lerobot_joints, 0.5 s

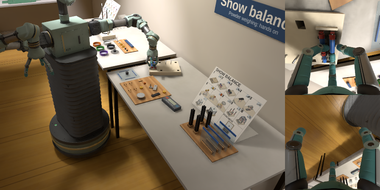R joints 125 67 -93 123 -113 135 99, 339 -328 304, 0 0 -100, 0 100 0, 142, tips 0 -82 147, 71 41 147, -71 41 147. L joints 105 86 -117 101 -126 101 -112, 341 557 59, -10 8 -99, -10 -99 -7, 21, tips 0 21 146, 16 -10 145, -14 -8 145. Torso joints 279. Base. Camera 1681 -694 1029, -62 53 -58, 64 77 2
{"right_j1.pos": 124.6, "right_j2.pos": 67.3, "right_j3.pos": -93.2, "right_j4.pos": 123.2, "right_j5.pos": -112.7, "right_j6.pos": 134.9, "right_j7.pos": 99.4, "right_grip.pos": 100, "right_thumb_x.pos": 0.0, "right_thumb_y.pos": -81.8, "right_thumb_z.pos": 146.7, "right_index_x.pos": 70.7, "right_index_y.pos": 40.8, "right_index_z.pos": 146.7, "right_middle_x.pos": -70.7, "right_middle_y.pos": 40.8, "right_middle_z.pos": 146.7, "left_j1.pos": 104.7, "left_j2.pos": 86.2, "left_j3.pos": -117.3, "left_j4.pos": 101.2, "left_j5.pos": -125.9, "left_j6.pos": 101.5, "left_j7.pos": -111.8, "left_grip.pos": 15, "left_thumb_x.pos": 0.0, "left_thumb_y.pos": 21.0, "left_thumb_z.pos": 146.2, "left_index_x.pos": 16.1, "left_index_y.pos": -9.7, "left_index_z.pos": 145.3, "left_middle_x.pos": -13.9, "left_middle_y.pos": -8.4, "left_middle_z.pos": 144.7, "t1.pos": 279.4, "forward.pos": 0.0, "left.pos": 0.0, "turn_left.pos": 0.0}

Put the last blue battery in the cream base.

{"right_j1.pos": 124.6, "right_j2.pos": 67.3, "right_j3.pos": -93.2, "right_j4.pos": 123.2, "right_j5.pos": -112.7, "right_j6.pos": 134.9, "right_j7.pos": 99.4, "right_grip.pos": 100, "right_thumb_x.pos": 0.0, "right_thumb_y.pos": -81.8, "right_thumb_z.pos": 146.7, "right_index_x.pos": 70.7, "right_index_y.pos": 40.8, "right_index_z.pos": 146.8, "right_middle_x.pos": -70.7, "right_middle_y.pos": 40.8, "right_middle_z.pos": 146.8, "left_j1.pos": 106.5, "left_j2.pos": 89.0, "left_j3.pos": -115.3, "left_j4.pos": 102.1, "left_j5.pos": -124.5, "left_j6.pos": 101.4, "left_j7.pos": -114.5, "left_grip.pos": 22, "left_thumb_x.pos": 0.0, "left_thumb_y.pos": 18.3, "left_thumb_z.pos": 146.9, "left_index_x.pos": 21.0, "left_index_y.pos": -12.3, "left_index_z.pos": 147.8, "left_middle_x.pos": -20.0, "left_middle_y.pos": -11.4, "left_middle_z.pos": 147.5, "t1.pos": 279.4, "forward.pos": 0.1, "left.pos": 0.0, "turn_left.pos": 0.0}
